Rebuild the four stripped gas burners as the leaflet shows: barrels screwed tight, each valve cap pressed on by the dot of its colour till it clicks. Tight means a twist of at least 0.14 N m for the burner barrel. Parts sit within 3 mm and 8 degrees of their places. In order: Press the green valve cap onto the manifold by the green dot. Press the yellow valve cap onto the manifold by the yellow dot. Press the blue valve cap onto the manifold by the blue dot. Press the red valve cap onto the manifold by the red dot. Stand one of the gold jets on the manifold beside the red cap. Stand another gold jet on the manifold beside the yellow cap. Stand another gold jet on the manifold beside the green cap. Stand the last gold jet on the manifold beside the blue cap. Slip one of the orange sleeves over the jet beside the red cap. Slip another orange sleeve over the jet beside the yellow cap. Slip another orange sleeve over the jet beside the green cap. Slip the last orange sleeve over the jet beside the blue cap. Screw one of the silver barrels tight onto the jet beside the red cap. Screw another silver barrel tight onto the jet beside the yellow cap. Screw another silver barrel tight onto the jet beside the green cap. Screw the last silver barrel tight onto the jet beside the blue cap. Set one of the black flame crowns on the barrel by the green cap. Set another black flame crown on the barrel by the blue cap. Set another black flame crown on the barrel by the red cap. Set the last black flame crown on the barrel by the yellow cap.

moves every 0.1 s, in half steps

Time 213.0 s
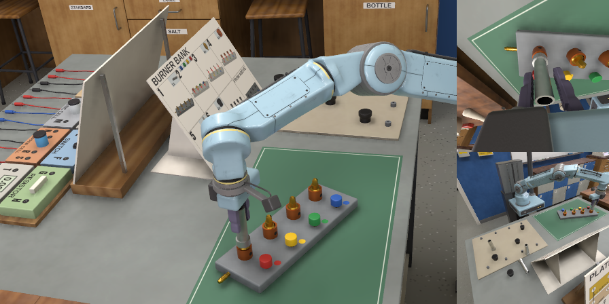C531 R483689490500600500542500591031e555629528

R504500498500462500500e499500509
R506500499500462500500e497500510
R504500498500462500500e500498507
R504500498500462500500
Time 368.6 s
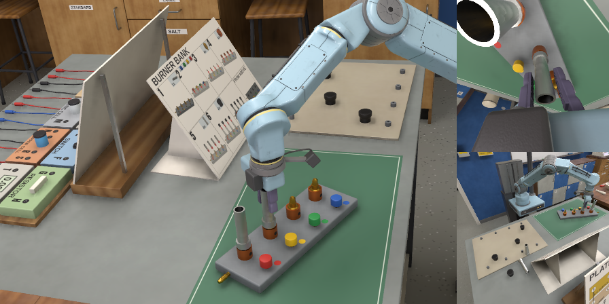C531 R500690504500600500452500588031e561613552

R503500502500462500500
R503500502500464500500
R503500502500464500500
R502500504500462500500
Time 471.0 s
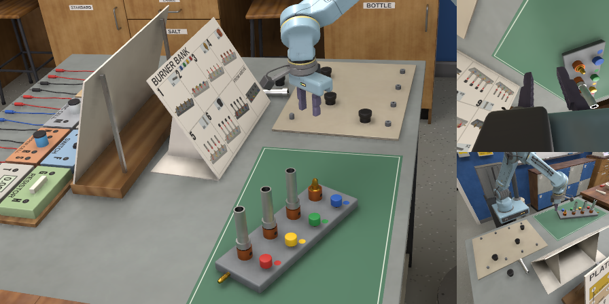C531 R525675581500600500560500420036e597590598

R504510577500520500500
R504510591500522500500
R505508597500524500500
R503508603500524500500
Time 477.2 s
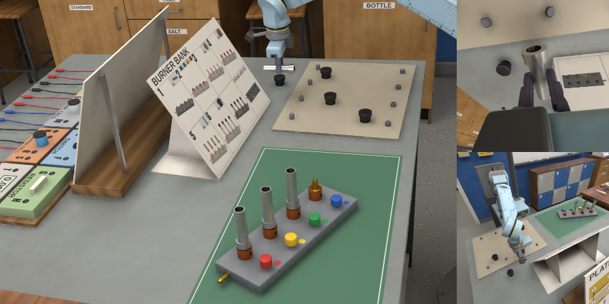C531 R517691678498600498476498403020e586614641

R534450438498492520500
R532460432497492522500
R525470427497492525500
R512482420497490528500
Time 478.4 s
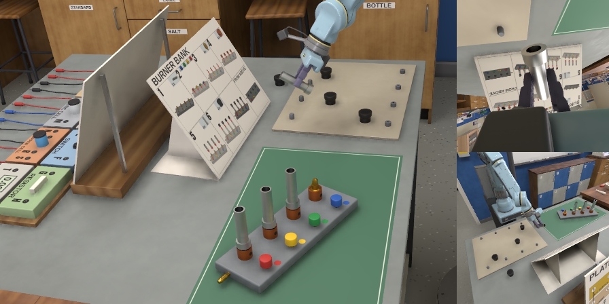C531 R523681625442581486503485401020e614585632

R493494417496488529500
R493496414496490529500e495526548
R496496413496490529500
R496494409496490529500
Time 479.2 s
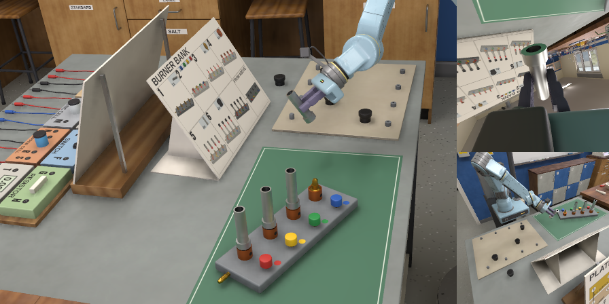C531 R522678590418551473523486404020e605598646

R501500412498490530500e435562508
R502500411496490529500
R503498414496490529500
R502498411496490529500e429576486
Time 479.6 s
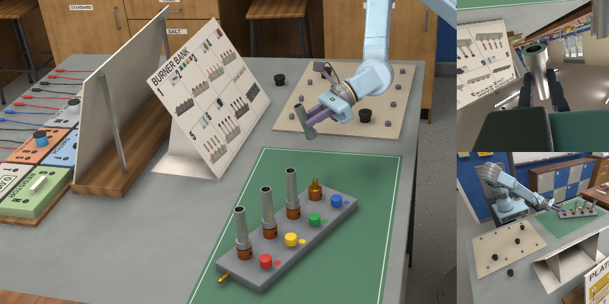C531 R522678570411531465533490406020e590611644

R500496414497490528500e430584484
R500496421497490528500e438572473
R503496424497490528500
R503502434497492525500
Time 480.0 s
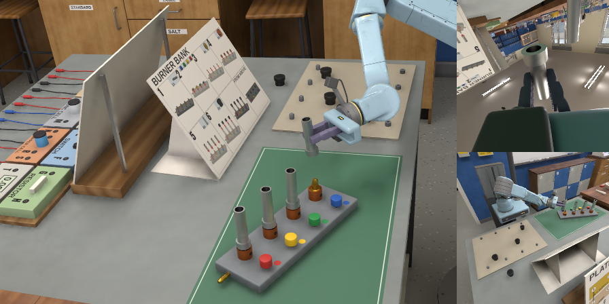C531 R522677552410511458542497409020e577627639

R503508448499494519500
R502518462500496510500
R500526473
R501524481
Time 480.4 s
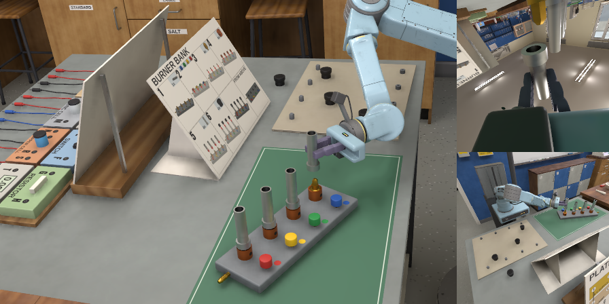C531 R523681541411500455545501411020e570637633

R501520488
R501510496
hold
hold
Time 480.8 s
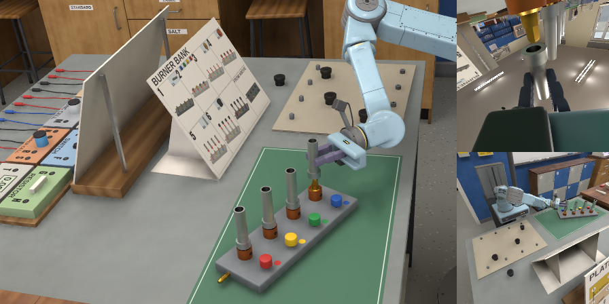C531 R523684539411501455545501411020e568640631

R501502498
R501504498
R501506498
R500508500
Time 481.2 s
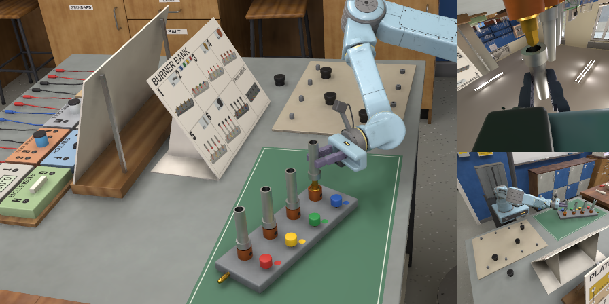C531 R523684539411501455545501411020e568640631

R500508500
R500508500
R500508500
R499508502
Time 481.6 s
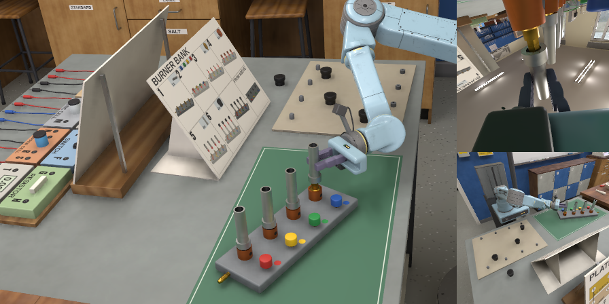C531 R523686539411501455545501411020e567642631

R499508502
R500506500
R501504498
R500504500
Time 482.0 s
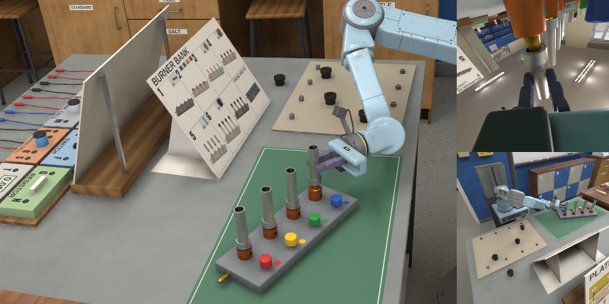C531 R523688539411501455545501411020e567644631

hold
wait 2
R500500497
Re499498494
R500502497
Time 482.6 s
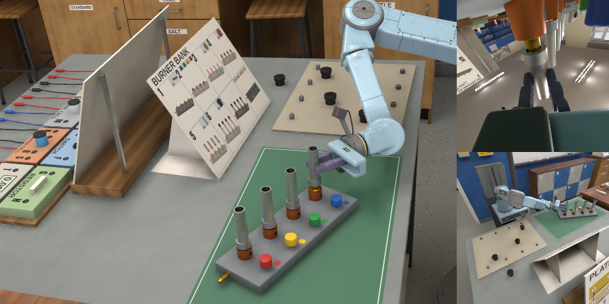C531 R523688539411501455545501411020e567644630

R500504500
R500504500
R500504500
R500504500
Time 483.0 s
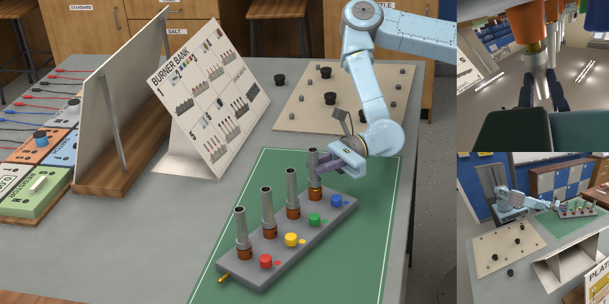C531 R523689539411501455545501411020e567645630

R500504500
R500504500
R500504500
R500502500500500500500
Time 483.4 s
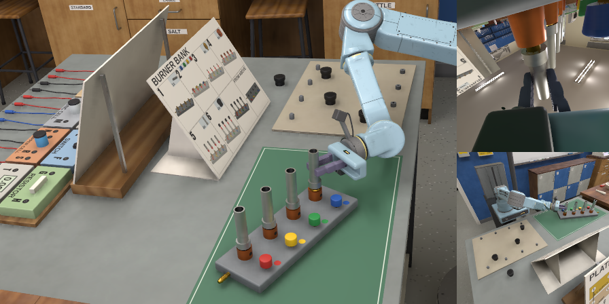C531 R523690539411500455545501411020e566645630

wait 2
R500502500500500500516
R499502502
R498502506
R497498510
R504490515
R514478518
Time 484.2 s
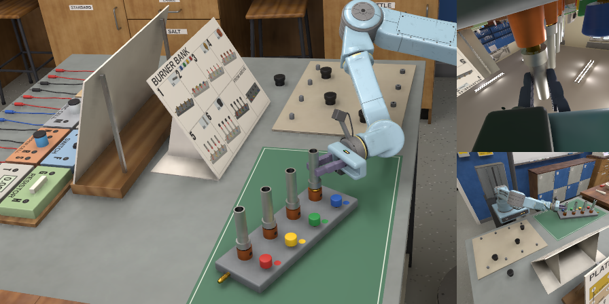C531 R523689539411501454546500411022e567645631

R530462524e518466520
R534460517e520458517
R527462514505496496500
R519464508510490493500
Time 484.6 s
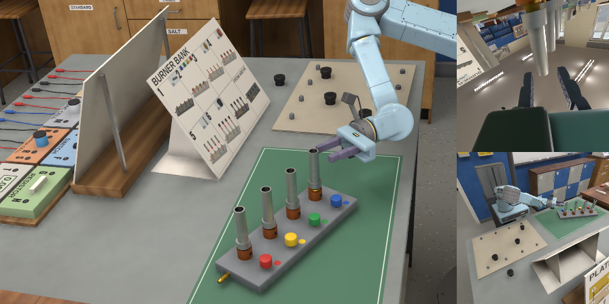C531 R529681544412502453547501412037e572635635

R507472500515486489500
R501478496518482486500
R497480493518480486500
R497482493518480486500
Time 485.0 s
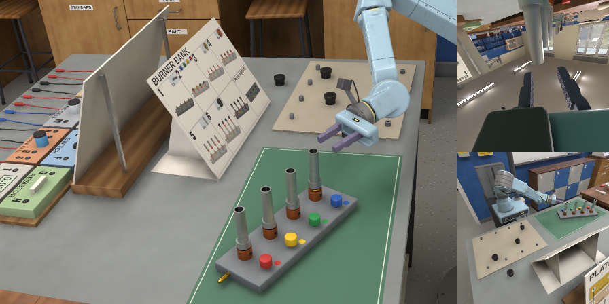C531 R530676543419516444558507419037e581618636

R495482494519480484500
R495482494519480484500
R496482495519480484500
R496484495519482484500
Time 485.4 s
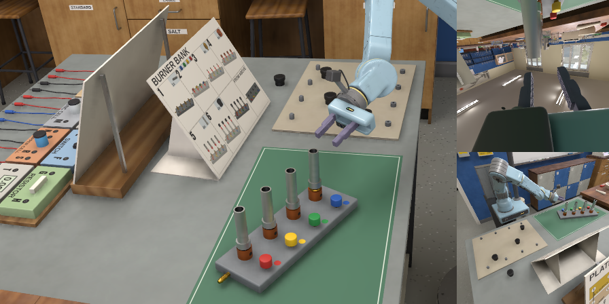C531 R529672542431534436570510430037e590605634

R496482495519482484500
R496482495519480484500
R495486494519480484500
R495494494519482484500
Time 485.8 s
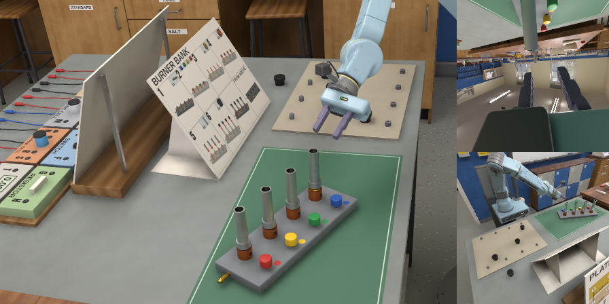C531 R528668540445550433581511442037e596598630

R495502497522488483500
R498504499526492484500
R501504498526494484500
R500504500526494484500
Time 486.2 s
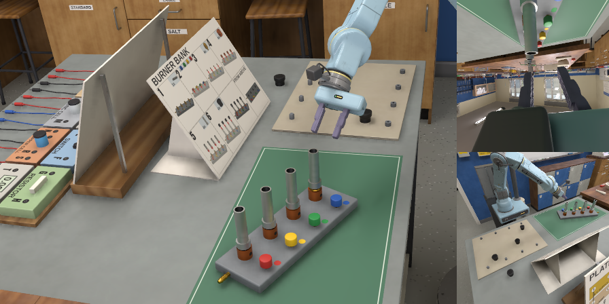C531 R528668540456566439586511450037e599591619

R499504502527494483500
R497504500526494484500
R497506500526496484500e498494447
R497506500528496485500
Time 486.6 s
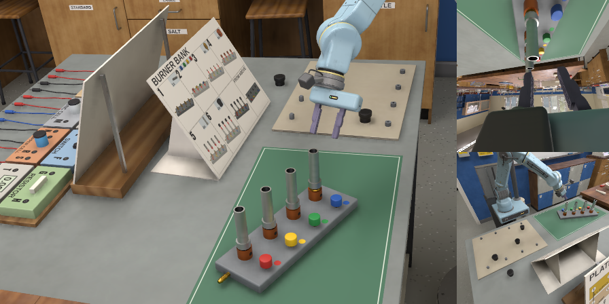C531 R527670540469583453589509456037e601588606

R497506500528494485500
R496508502526494484500
R497508505526496484500
R497506500526496484500
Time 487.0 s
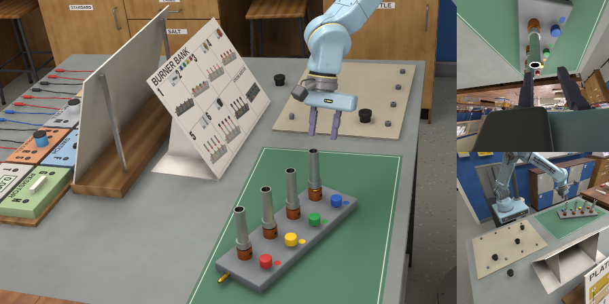C531 R526671541481593470592507462037e598589597

R498506499528494485500
R497508500526494484500
R499506502525494486500
R499506502525496486500
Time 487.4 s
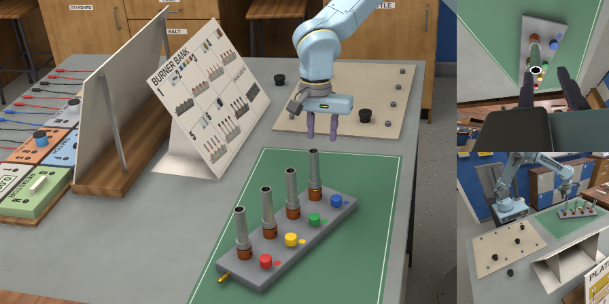C531 R526672541493599488594503467037e594593588

R499504502521496488500
R497504500516490492500
R499502502508456496500
R500502500504418498500e486510517
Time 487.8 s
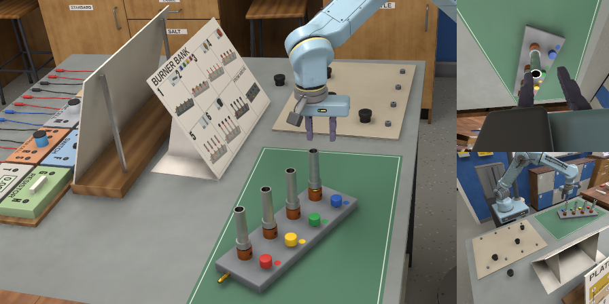C531 R526673541500600500599500483037e591597584

R500500503500400500500e485508524
R500500500500394500500e488508523
R500500500500392500500e488510521
R498500499500392500500e488510521
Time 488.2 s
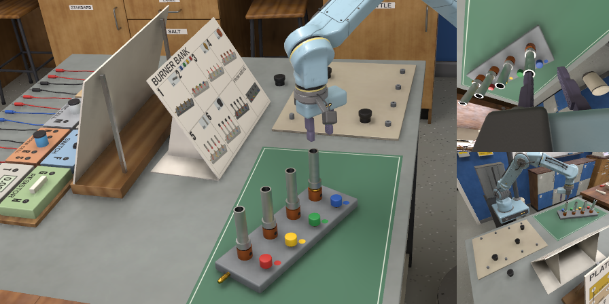C531 R526673541500600500582500558037e588599589

R500500500500394500500e489510519
R501500498500396500500e488510516
R501500498500398500500e488510516
R500500500500400500500e490510517
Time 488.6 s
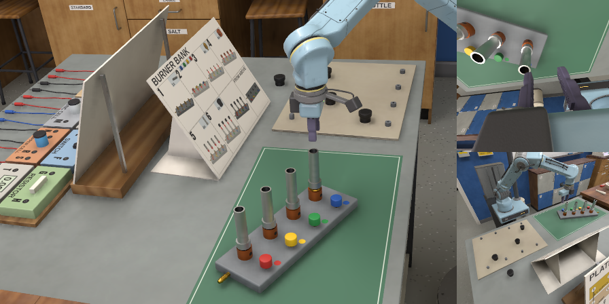C531 R526673541500600500516500599037e585601593

R502500501500400500500e490510517
R500500500500400500500e490510517
R500500500500398500500e490510515
R500500500500396500500e491510513
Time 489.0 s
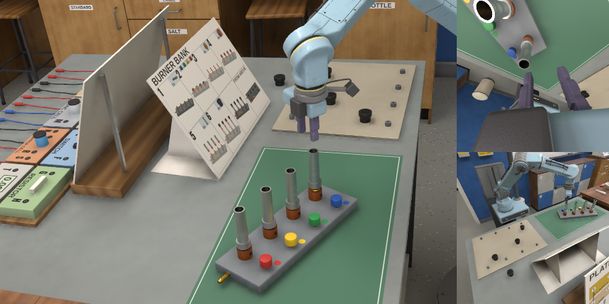C531 R526673541500600500442500582037e583603596

R500502500500398500500e491512513
R497502500500398500500e491512513
R499500502500398500500e491512513
R501500498499398502500e491512513
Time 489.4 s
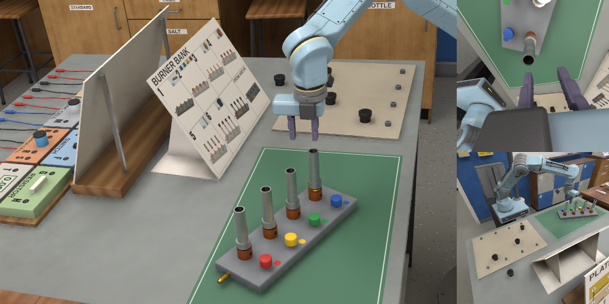C531 R526673541500600500404500528037e581606599

R501500498500398500500e488516516
R500500500500400500500e487516515
R500500500500402500500e492512511
R500500500500402500500e494510508
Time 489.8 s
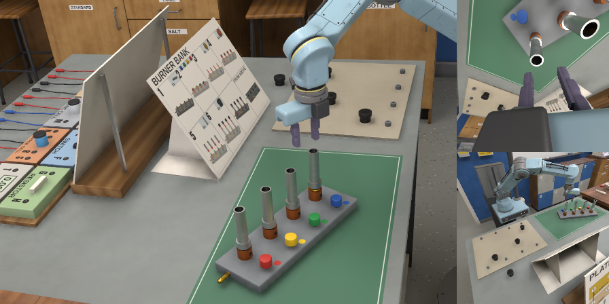C531 R526673541500600500412500453037e579609602

R500500500500404500500e494510508
R500500500500404500500e494508508
R500500500500404500500e493508507
R500500500498432499500
